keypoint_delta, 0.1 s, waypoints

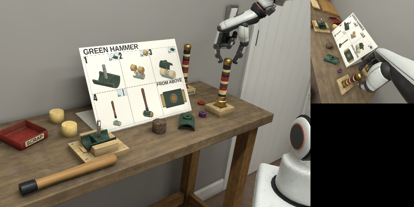R 304 333 1226, 0 100 0, -95 0 31, 19, tips 11 36 177, 31 91 178, 9 63 99, -14 58 89, -30 57 80. Base. Camera 561, 3 41 91, 100 -7 0

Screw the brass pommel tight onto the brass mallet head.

R501500501486499503512499495t488510500i512491500m500500500r500500500l500500500 B500500500
